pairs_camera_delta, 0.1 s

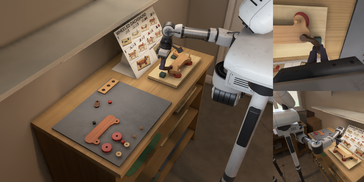R 146 -136 1515, -9 82 56, -33 50 -80, 12. Base. Camera 956, -1 -77 -64

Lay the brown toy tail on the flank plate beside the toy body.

position x=+1 y=+2 z=+2 rotation rx=+1.0 ry=+0.6 rz=-0.8 grip=-12
